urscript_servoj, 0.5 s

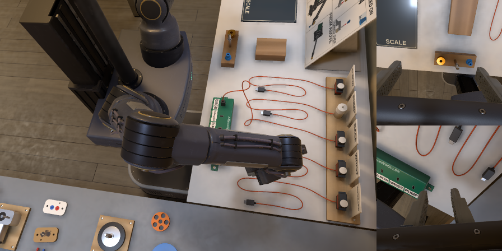R joints 23 35 19 94 -25 74 -22, 412 -271 130, -35 13 -93, 47 -83 -29, 34. L joints 3 3 -1 104 -21 73 3, 379 305 282, 0 0 -100, 0 -100 0, 110. Torso joints 530. Base. Camera 421 -554 1009, -21 40 -89, 97 17 -15
servoj([0.4054, 0.6160, 0.3331, 1.6435, -0.4374, 1.2921, -0.3775]) # right
rq_move(177) # right
servoj([0.0458, 0.0567, -0.0184, 1.8117, -0.3658, 1.2694, 0.0449]) # left
rq_move(0) # left
set_torso([0.530])
set_base([0.000, 0.000, 0.0000])

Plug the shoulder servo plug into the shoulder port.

servoj([0.3331, 0.9890, 0.1215, 1.1521, -0.5326, 1.6376, -0.1041]) # right
servoj([0.0454, 0.0548, -0.0181, 1.8103, -0.3652, 1.2731, 0.0442]) # left
set_torso([0.529])
set_base([0.000, 0.000, 0.0001])
